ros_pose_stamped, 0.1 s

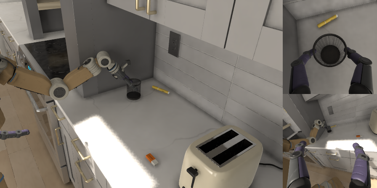R 334 -26 320, 36 90 -25, 83 -43 -35, 126, tips 0 -74 146, 0 74 147. L 548 649 79, 57 35 -74, 52 -86 0, 77, tips 0 48 146, 0 -46 147. Camera 797 -495 741, -15 84 -53, 98 19 3
right_pose: {position: {x: 0.3337, y: -0.0260, z: 0.3201}, orientation: {x: -0.724, y: -0.314, z: -0.437, w: 0.431}}
right_gripper: {position: 0.1261}
right_thumb: {thumb_x: 0.0000, thumb_y: -0.0744, thumb_z: 0.1461}
right_index: {index_x: 0.0000, index_y: 0.0736, index_z: 0.1467}
left_pose: {position: {x: 0.5484, y: 0.6492, z: 0.0792}, orientation: {x: -0.899, y: -0.250, z: -0.345, w: 0.096}}
left_gripper: {position: 0.0772}
left_thumb: {thumb_x: 0.0000, thumb_y: 0.0476, thumb_z: 0.1464}
left_index: {index_x: 0.0000, index_y: -0.0462, index_z: 0.1469}

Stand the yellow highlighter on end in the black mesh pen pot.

right_pose: {position: {x: 0.3337, y: -0.0260, z: 0.3201}, orientation: {x: -0.724, y: -0.314, z: -0.438, w: 0.431}}
left_pose: {position: {x: 0.5484, y: 0.6491, z: 0.0792}, orientation: {x: -0.899, y: -0.250, z: -0.345, w: 0.096}}
left_gripper: {position: 0.0759}
left_thumb: {thumb_x: 0.0000, thumb_y: 0.0516, thumb_z: 0.1464}
left_index: {index_x: 0.0000, index_y: -0.0439, index_z: 0.1469}
